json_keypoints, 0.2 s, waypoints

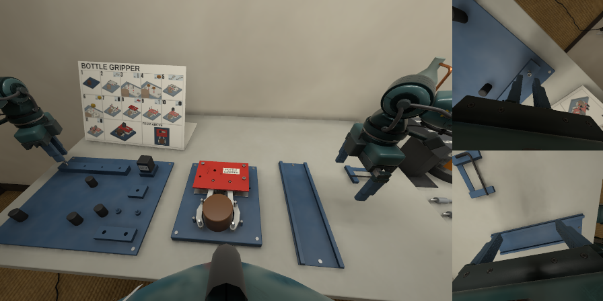R 400 -310 937, 0 0 -100, -100 9 0, 110. L 518 523 896, 0 -1 -100, 93 37 0, 22. Base. Head 0 42. Camera 113 0 1279, 74 0 -67, 0 -100 0
{"right": {"points": [400.7, -310.1, 1056.6, 465.2, -316.1, 936.4, 335.7, -304.2, 936.7]}, "left": {"points": [518.5, 523.5, 1015.6, 537.8, 530.5, 895.5, 499.2, 515.0, 895.6]}, "base": [0.0, 0.0, 0.000], "head": [0.001, 0.733]}

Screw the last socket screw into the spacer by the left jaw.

{"right": {"points": [400.7, -310.3, 1056.7, 465.2, -316.2, 936.6, 335.7, -304.3, 936.9]}, "left": {"points": [518.3, 528.2, 1006.5, 537.1, 537.5, 886.5, 499.5, 519.6, 886.5]}, "head": [-0.002, 0.733]}
